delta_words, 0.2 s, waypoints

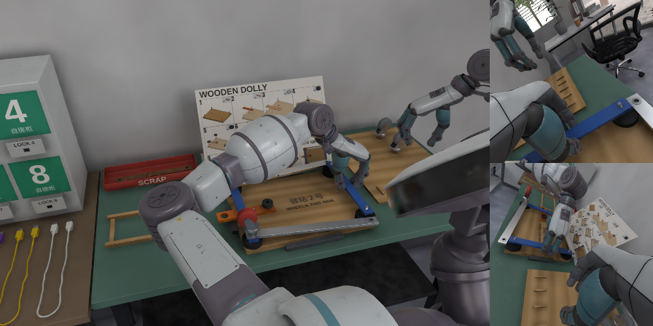R 493 607 978, 0 100 0, -96 0 27, 39, tips 21 28 153, 30 87 155, 6 87 154. L 285 709 910, 2 100 -2, -97 1 -25, 19, tips 22 -36 153, 29 -75 155, 6 -76 154. Base. Camera 771, -1 57 82, 100 3 0

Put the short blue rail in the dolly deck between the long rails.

R right 0t500500500i500501500m500499500 L down 4 close 15t503472491i500521492m500507497 B500500500
